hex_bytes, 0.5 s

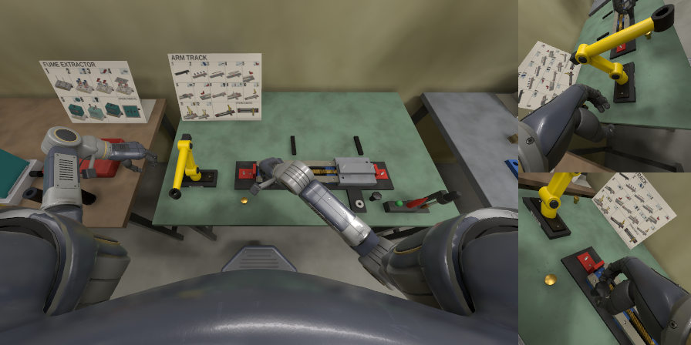R 31 624 300, -1 100 -2, -41 1 91, 28, tips 15 25 124, 24 68 125, 7 69 125, -10 42 56, -22 42 51. L -427 612 346, -1 100 0, -87 -1 -50, 32, tips 15 -23 125, 24 -70 125, 6 -70 126, -10 -40 66, -21 -39 59. Base. Head 0 62. Camera 746, 0 88 47, 100 0 0

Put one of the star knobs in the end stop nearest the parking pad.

952A7784680E806A80DCB8008008008008008008008008008008008008008008008048028008048047E4A94800800800800800800800800800800800800800800800800800800800800
